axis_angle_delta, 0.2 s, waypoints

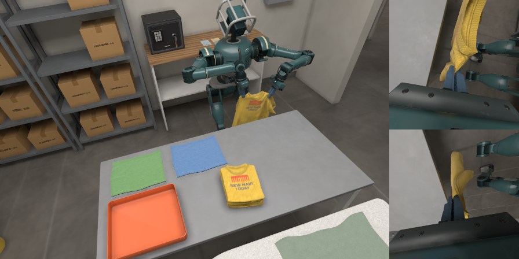R 391 -80 977, 7 13 -99, -100 -3 -7, 3. L 387 117 918, 1 -46 -89, -100 -3 0, 3. Base. Camera 1495 -634 1818, -72 14 -68, 27 96 -9

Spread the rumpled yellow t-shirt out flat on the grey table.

right position: 0.2 -0.4 -1.8; rotation: 0.82 0.58 0.00 3.4; gripper: 0.0
left position: 0.1 0.3 0.6; rotation: 1.00 0.00 0.00 5.7; gripper: 0.0
base: 0.0 0.0 0.0
